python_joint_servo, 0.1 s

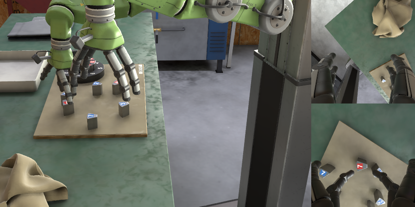R joints -8 16 55 17 150 100 -131, 624 -117 88, 9 3 -100, 31 -95 0, 126, tips 18 -98 131, 18 104 128, -18 31 147, -18 -31 147. L joints 12 13 83 19 114 154 -128, 565 301 300, 0 0 -100, 63 -77 0, 126, tips 18 74 147, 18 -74 147, -18 -74 147, -18 74 147. Torso joints 840. Base. Camera 737 1213 739, -27 -84 -47, -95 30 1
right.servo_j([-0.137, 0.287, 0.953, 0.304, 2.625, 1.740, -2.282])
right.gripper.move(0.126)
right.move_thumb(0.018, -0.098, 0.131)
right.move_index(0.018, 0.104, 0.128)
right.move_middle(-0.018, 0.031, 0.147)
right.move_ring(-0.018, -0.031, 0.147)
left.servo_j([0.210, 0.221, 1.453, 0.339, 1.997, 2.695, -2.238])
left.gripper.move(0.126)
left.move_thumb(0.018, 0.074, 0.147)
left.move_index(0.018, -0.074, 0.147)
left.move_middle(-0.018, -0.074, 0.147)
left.move_ring(-0.018, 0.074, 0.147)
torso.move(0.840)
base.move(0.000, 0.000, 0.000)

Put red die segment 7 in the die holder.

right.servo_j([-0.149, 0.308, 0.917, 0.306, 2.641, 1.711, -2.260])
right.move_index(0.018, 0.104, 0.129)
left.servo_j([0.210, 0.219, 1.458, 0.337, 1.995, 2.698, -2.240])
